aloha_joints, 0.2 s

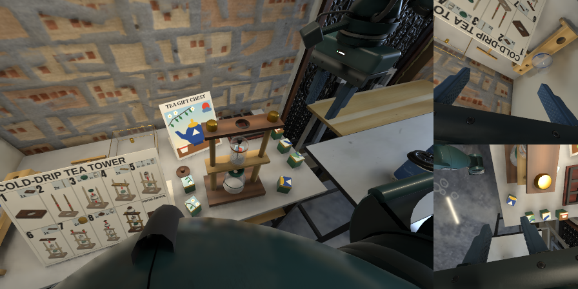R joints 129 73 -103 122 -67 105 -46, 335 -310 446, 0 0 -100, 99 11 0, 46. L joints 102 89 -81 130 78 -94 64, 385 398 415, 43 19 -88, -42 91 -1, 107. Torso joints 487. Base. Head -15 48. Camera 105 -20 654, 65 -17 -74, -26 -97 0
[1.785, 1.557, -1.412, 2.272, 1.370, -1.642, 1.108, 0.97, 2.257, 1.275, -1.792, 2.123, -1.171, 1.834, -0.807, 0.42, 0.487, 0.000, 0.000, 0.000, -0.261, 0.839]

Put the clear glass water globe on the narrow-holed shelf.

[1.786, 1.557, -1.412, 2.273, 1.369, -1.642, 1.109, 0.97, 2.257, 1.276, -1.793, 2.123, -1.171, 1.835, -0.808, 0.42, 0.487, 0.002, 0.025, -0.039, -0.264, 0.838]
